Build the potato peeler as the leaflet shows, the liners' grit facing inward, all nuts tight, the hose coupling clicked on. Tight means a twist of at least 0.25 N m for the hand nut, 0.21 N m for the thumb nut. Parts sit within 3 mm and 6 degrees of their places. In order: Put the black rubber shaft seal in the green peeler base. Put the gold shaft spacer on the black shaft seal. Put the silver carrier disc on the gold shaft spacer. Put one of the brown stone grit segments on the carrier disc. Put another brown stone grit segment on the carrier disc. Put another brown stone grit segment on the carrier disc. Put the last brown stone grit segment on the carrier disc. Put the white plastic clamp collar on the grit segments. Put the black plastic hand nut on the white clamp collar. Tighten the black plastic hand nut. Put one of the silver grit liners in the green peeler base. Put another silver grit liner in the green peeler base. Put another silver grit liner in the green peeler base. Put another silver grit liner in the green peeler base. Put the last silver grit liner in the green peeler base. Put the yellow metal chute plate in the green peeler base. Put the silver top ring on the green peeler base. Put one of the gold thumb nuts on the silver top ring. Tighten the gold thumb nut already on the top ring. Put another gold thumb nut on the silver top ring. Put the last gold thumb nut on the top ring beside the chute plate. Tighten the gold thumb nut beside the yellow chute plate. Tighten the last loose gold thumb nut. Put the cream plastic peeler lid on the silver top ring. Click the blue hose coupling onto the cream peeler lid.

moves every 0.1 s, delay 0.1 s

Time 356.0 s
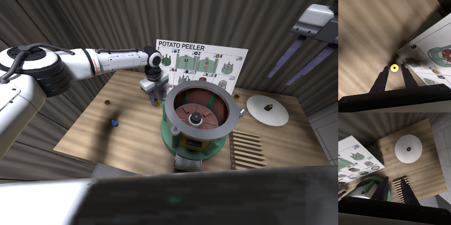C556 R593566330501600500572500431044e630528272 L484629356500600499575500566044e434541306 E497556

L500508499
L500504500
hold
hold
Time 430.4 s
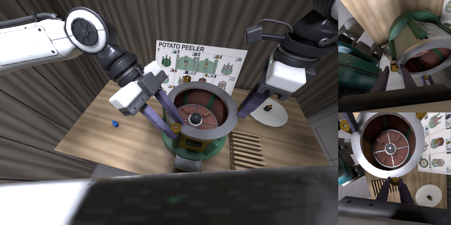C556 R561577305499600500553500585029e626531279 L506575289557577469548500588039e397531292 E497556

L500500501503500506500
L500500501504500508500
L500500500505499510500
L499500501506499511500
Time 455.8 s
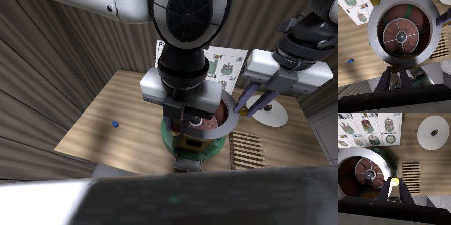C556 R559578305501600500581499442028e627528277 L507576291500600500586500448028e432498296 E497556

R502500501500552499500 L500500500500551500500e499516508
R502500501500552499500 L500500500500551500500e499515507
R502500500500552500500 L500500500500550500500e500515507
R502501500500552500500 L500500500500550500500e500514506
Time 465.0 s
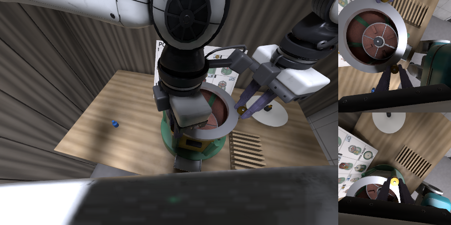C556 R558578306501600500508500400027e627527277 L507577290499600500515500401027e432502298 E497556

R501501500500530500500 L499499500500528500500e499508503
R501501500500521500500 L499499500500519500500
R500501500500512500500 L499499500500511500500
hold
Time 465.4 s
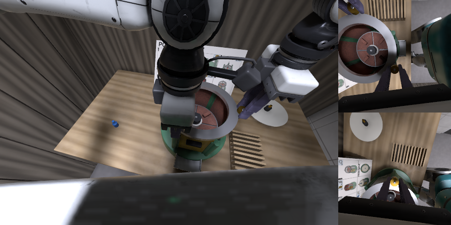C556 R559578306501600499476499403029e627526276 L507576290500600500484500401027e432504299 E497556

hold
L500499500500502500500
L500499500500504500500
L500499500500507500500
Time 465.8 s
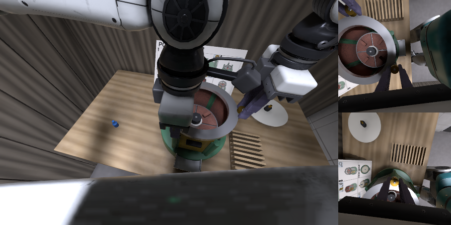C556 R559578306501600499475499403029e627526276 L507576290500600500481500402027e432505299 E497556

L500499500500509500500
L500499500500510500500
L499500500500510500500
L499499501500509500500
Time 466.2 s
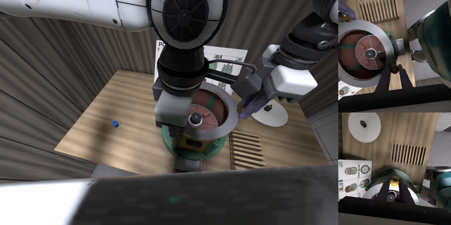C556 R559578306501600499475499403029e627526276 L507576290500600500469500405027e432506300 E497556

L499499501500507500500
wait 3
R500500501500501500515 L500499500500501500514
R500500501500501500513
hold
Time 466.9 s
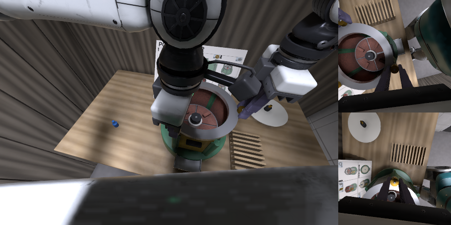C556 R559578306501600499475499403029e627526276 L507576290500600500464500407028e432507300 E497556

hold
hold
L500500500
hold
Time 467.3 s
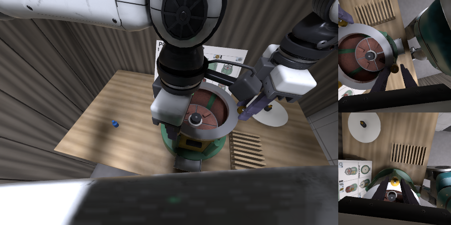C556 R559578306501600499474499403042e627526276 L507576290500600500463500407042e432507300 E497556

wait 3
R500495500500500500506 L500495500
R500489499 L500488500
R500483499 L500482500
R501480500 L499480501
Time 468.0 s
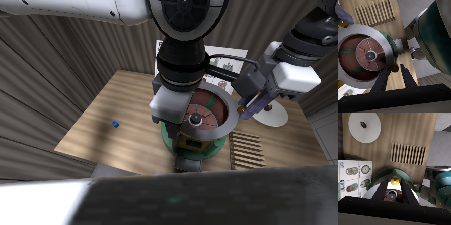C556 R559575306501600499474500403042e627525277 L507573290500600500463500407042e431505299 E497556

R505482503500499499500 L495483503500502500500
R510487505500498499500 L489489505500504501500e490495496
R515494508500498500500 L484497506500506501500e485499497
R520500510500498500500 L480503508500507500500
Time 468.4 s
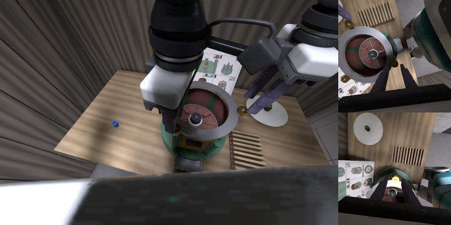C556 R563568308501600500476500403048e627524275 L503566292499600500458500409042e427503298 E497556

R526504513500497500500 L473508512500510500500
R530505516500496500500 L466511515500512500500
R536507519500495500500 L461512518500514500500
R540508521500495499500e508504484 L457512520500516501500
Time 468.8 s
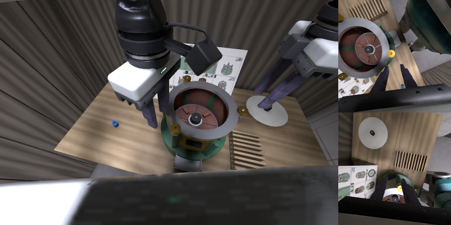C556 R574569314500600499481499402048e632527269 L491570297500600500445500416042e413511296 E497556

R542508522500495499500 L456513522500516501500e461517486
R542507523501495499500 L456514522500516500500e462516483
R543512523501495499500 L456515521500517500500
R542516522501495499500 L456518520501518501500
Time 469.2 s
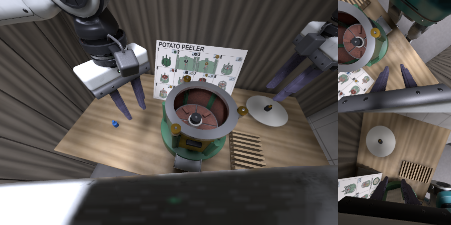C556 R592573323501600499489499401048e634529264 L472576306500600500426500432042e396519289 E497556

R540520521501495499500 L458522519501518501500
R538523521501495499500 L460526517500518501500
R537527520500495500500 L464530515500518500500
R535530520500496500500 L467534514501518500500
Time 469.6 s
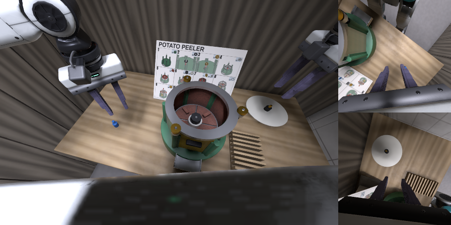C556 R610582332501600499497499400048e634532263 L453587314500600500411500455042e384528281 E497556

R534533519501496499500 L468537513501518501500e485515484
R533533518501496499500 L470539512500518501500e488513486
R532532517501496499500 L473538511500516500500e490513488
R530531517501496499500 L477536510501513500500
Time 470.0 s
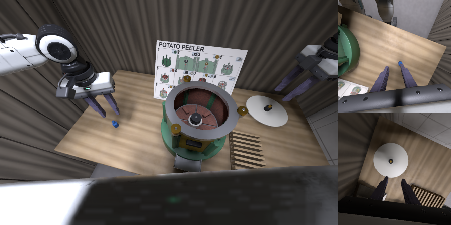C556 R625596340501600499503499400048e633534266 L440603319500600500402500481042e379534274 E497556

R525531515501497499500 L485534506501509500500
R520532512501498499500 L493532503500505500500
R513531508 L498527502
R506530505501499500500 L500521500
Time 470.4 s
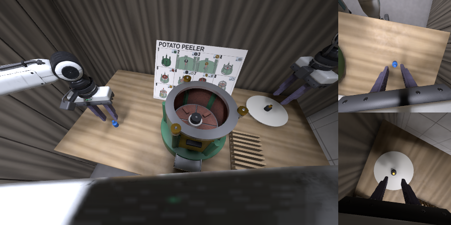C556 R635610345501600499507499400048e631538271 L434618321500600500400500492042e378540273 E497556

R502525502 L500515500
R500520500 L501510500501500500500
R499514500 L501505500
R498509500 L500501500
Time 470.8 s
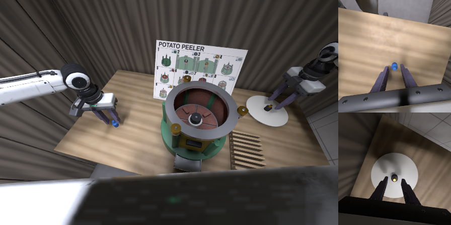C556 R636621346501600500508500400048e630541272 L434624321500600500400500492042e379542273 E497556

hold
hold
hold
hold
hold
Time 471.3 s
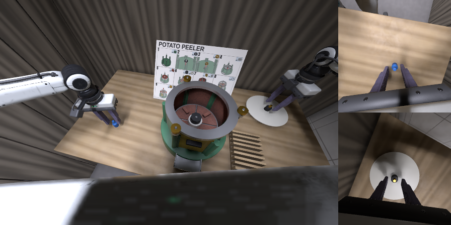C556 R636622346501600500508500400048e630541272 L434624322500600501400500492042e379542273 E497556

hold
R501502501500500500493 L500502500500500500494
R501505501 L501504500
R500509501 L501507501
R500511500 L500509501500500500504
R500512500 L500510500
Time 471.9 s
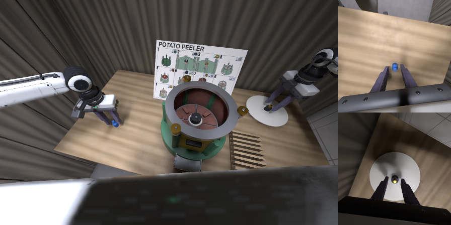C556 R636624346501600500508500400041e630542273 L434626322500600501400500492036e379543274 E497556

R500512500 L500509499
R500510500 L500508500
R500507499 L499506501
R500504500 L499504500
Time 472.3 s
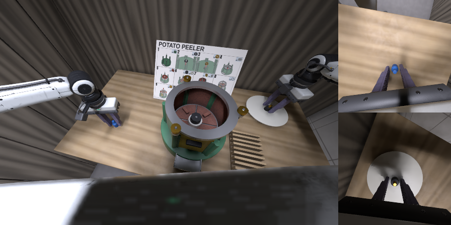C556 R636629346501600500508500400041e629544273 L434630322500600501400500492036e379544274 E497556

R500503501 L500502500
hold
hold
hold
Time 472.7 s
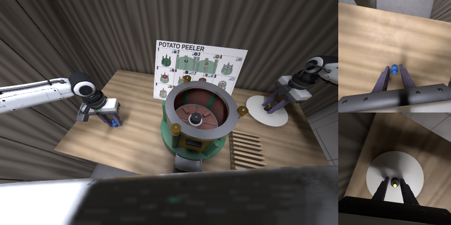C556 R636630346501600500508500400041e629544274 L434630322500600501400500492036e379545274 E497556

R500500500500500500460 L500501500500500500464
hold
L500500500
hold
hold
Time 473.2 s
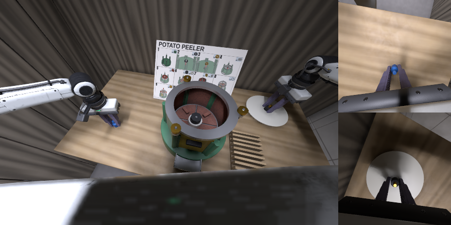C556 R636630346501600500508500400028e629544274 L434631322500600501400500492023e379545274 E497556

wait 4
R500499500 L500499500
hold
R500497500 L501498500
R500496500 L500497500
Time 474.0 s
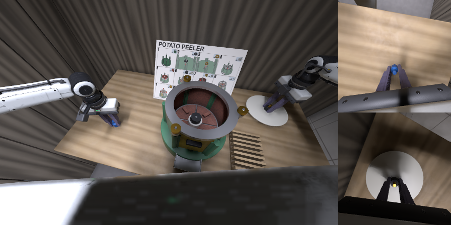C556 R636630346501600500508499400028e629544273 L434630322500600501400500492023e379545274 E497556

R500495500 L500497500
R500495500 L500497500
R500496500 L500497500
hold
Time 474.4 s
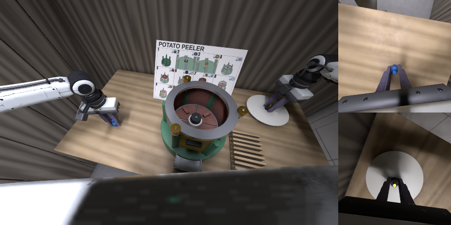C556 R636628346501600500508500400028e629543273 L434629322500600501400500492023e379544274 E497556

R499498500
hold
R500497500
hold
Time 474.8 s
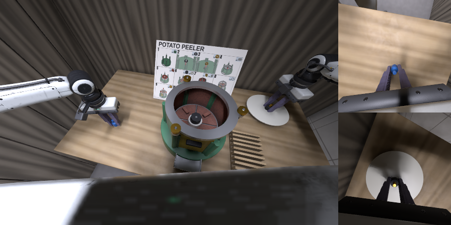C556 R636628346501600500508500400028e629543273 L434629322500600501400500492023e379544274 E497556

hold
R500494500 L499495500
R500488501 L499490499
R500483501 L500485499
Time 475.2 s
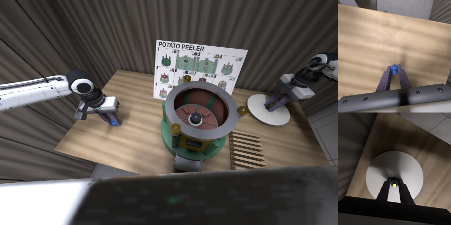C556 R636626346501600500508500400028e629542273 L434626322500600501400500492023e379543273 E497556

R500482500 L500483499e499490500
R500480500 L500481500
R499477499 L501480500
R496473499 L502478500
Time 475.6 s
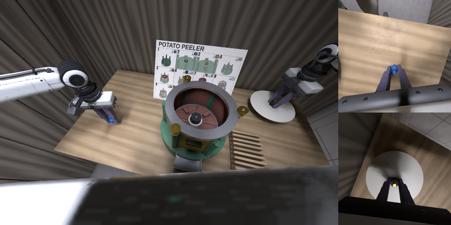C556 R636617346501600500508500400028e630540272 L434618322500600501400500492023e378539273 E497556

R493470497e503489495 L502476500
R492467496e504487495 L502475500
R492467496 L503476499
R492467496 L504476499
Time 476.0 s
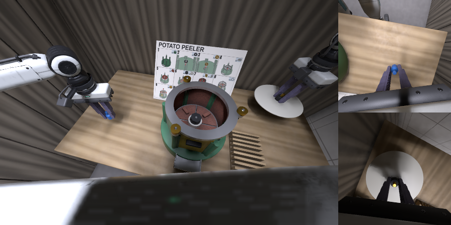C556 R633604345502600500508500400028e632536269 L435608322500600501400500492023e378536273 E497556

R492466497 L504476500
R492466497 L504477499
R492467497 L505476499
R492467497 L504476500
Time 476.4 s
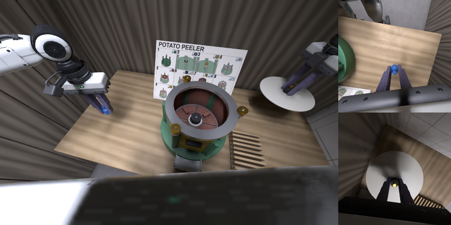C556 R630590343501600500508500400028e632532269 L437597321500600501400500492023e379532274 E497556

R492468497 L504476501
R489468496 L505477500
R486468494 L506476501
R481471493 L506476500e506487505
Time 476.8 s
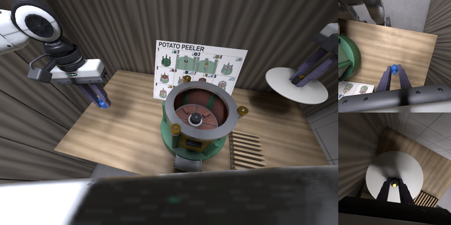C556 R625576342501600500508500400028e631529269 L439587322500600501400500492023e380529276 E497556

R477475492e499492501 L507476499
R473480491 L510477499
R469484491 L512478499
R468492490 L513480498
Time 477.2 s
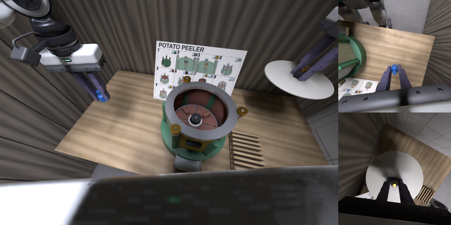C556 R613568338502600500507500400028e631527270 L444577321500600501400500492023e383523279 E497556

R467495489 L515481499
R466497489 L517483498
R466498490 L518484499
R465498490 L517486499
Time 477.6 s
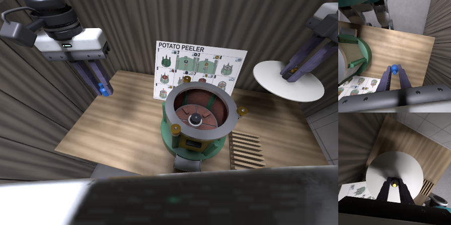C556 R599567333502600500507500400028e631527271 L451569321500600501400500492023e388519283 E497556

R465498490 L517488499
R466498491e495495507 L517488500
R467498491 L516488500
R467498490 L515488499
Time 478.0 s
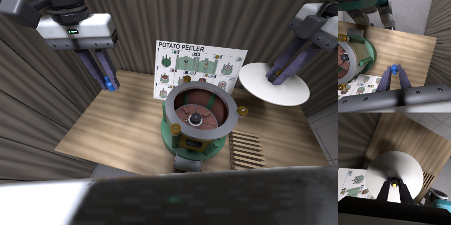C556 R584565329502600500507500400028e628525274 L458563321500600501400500492023e394516287 E497556

R467498490 L515488499
R467497491 L512491499e509488503
R467497492 L507495499e505488500
R466497492e488487512 L503498499e502494499
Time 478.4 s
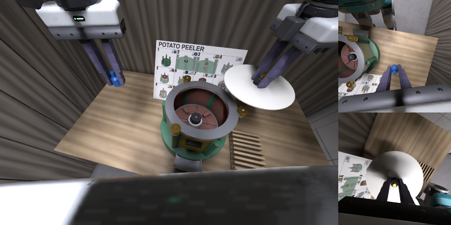C556 R569565325502600500508500400028e624523280 L463560320499600501400500492023e398512288 E497556

R465498491e487485512
R465498492
R465499493
R466499491
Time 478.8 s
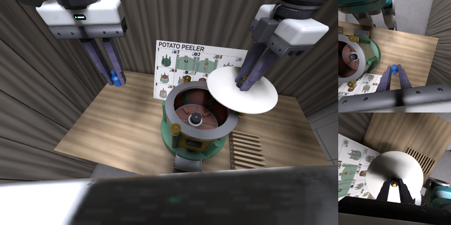C556 R554565322502600500507499400028e618518286 L464559320500600501400500492023e398511288 E497556

R467498490
R468498491
R468498491
R471499492e481491512
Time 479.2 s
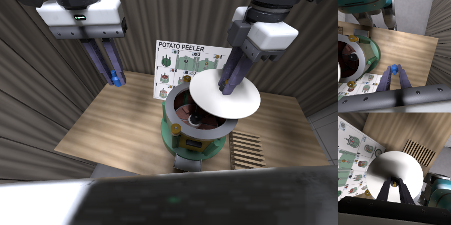C556 R539565317502600500508499400028e609515293 L464559320500600501400500492023e398511288 E497556

R475501494e483492510
R479501494 L500499500
R482502494
R486506495
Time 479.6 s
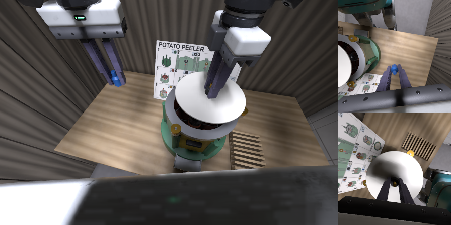C556 R530566315502600500507500400028e602513297 L464559320500600501400500492023e398511288 E497556

R491509496
R496511498
R499511499
R500510499
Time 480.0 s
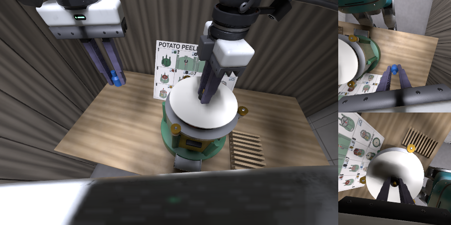C556 R527571314501600500508500400028e601515299 L464559320500600501400500492023e398511288 E497556

R500507499
R500503500
hold
hold
